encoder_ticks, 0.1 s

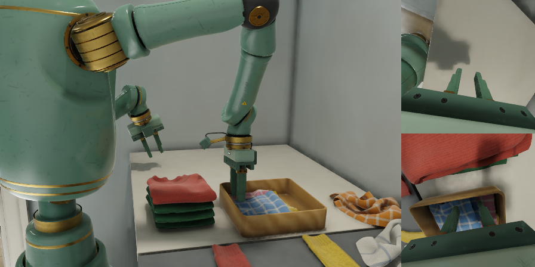R joints -60 139 19 116 97 -47 102, 364 -330 849, -7 -11 -99, 41 90 -13, 42. L joints 9 7 -37 128 48 -139 -19, 360 92 862, 35 -2 -94, 89 -30 34, 30. Torso joints 347. Base. Camera -233 -977 1222, 58 78 -24, 81 -59 1
1369,3627,2261,3370,3153,1509,3211,42,2147,2127,1624,3500,2590,471,1835,30,347,0,0,2048

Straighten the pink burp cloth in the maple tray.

1361,3625,2264,3364,3151,1516,3204,52,2147,2127,1625,3500,2590,471,1835,30,347,0,0,2048
